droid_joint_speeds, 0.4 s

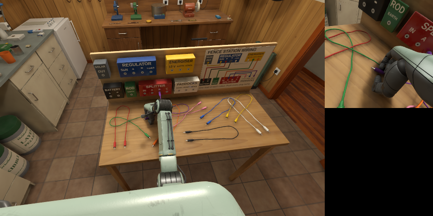R joints -88 27 84 17 -78 -13, 19 654 -1, -14 -5 -99, -26 97 -1, 12, tips 22 34 129, 24 78 131, 8 53 90, -13 49 80. Torso joints 624. Base. Head 83 48. Camera 39 79 742, 8 66 -74, 99 -12 0

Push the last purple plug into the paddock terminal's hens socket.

[0.00, -0.01, 0.03, 0.00, -0.02, 0.01, 0.90, 0.000, 0.000, 0.000, 0.000, 0.000, 0.000, 0.000, 0.000, 0.000, 0.000, 0.000, 0.000, 0.000, 0.000, 0.000, 0.000, 0.00, 0.00]
